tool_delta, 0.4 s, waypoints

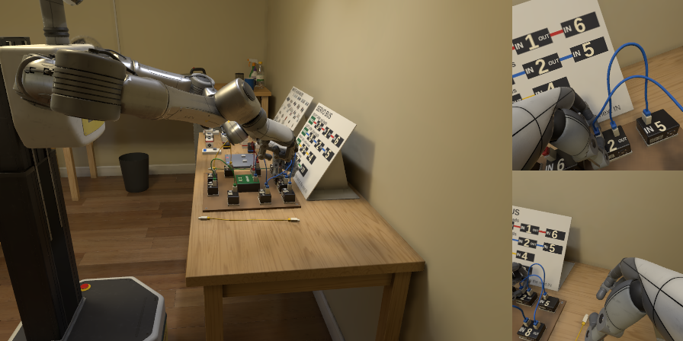R 60 314 942, -2 90 43, 100 1 2, 12, tips 16 31 122, 18 71 124, 7 47 80, -11 43 71. L 109 475 1204, 5 95 -30, -98 -1 -19, 1, tips 18 -38 121, 20 -62 123, 7 -49 68, -11 -47 60. Base. Camera 1285, 0 35 94, 100 -1 0

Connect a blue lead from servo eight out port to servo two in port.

R499503503501499496500t500500500m500500500r500500500 L500501502499500500499t502476490i504523486m500500500r500501501 B500500500
